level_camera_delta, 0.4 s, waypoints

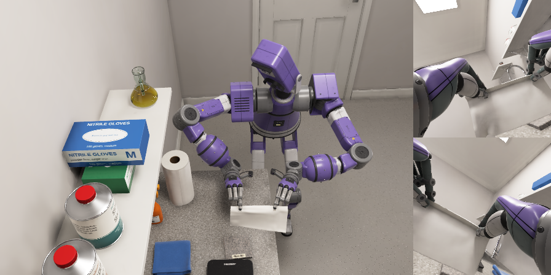R 36 1210 893, 6 41 -91, -2 -91 -41, 0, tips 15 38 126, 17 51 126, 6 45 63, -10 43 56. L 175 1210 889, -44 38 -81, 2 91 41, 0, tips 14 -39 126, 17 -52 126, 7 -44 67, -10 -41 60. Camera 1342, -5 68 73, 100 7 0

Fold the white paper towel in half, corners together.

R500527513502500499500t501516494i502487495m500500500r500500500 L501527513502499500500t501487496i501510497m500500500r500500500
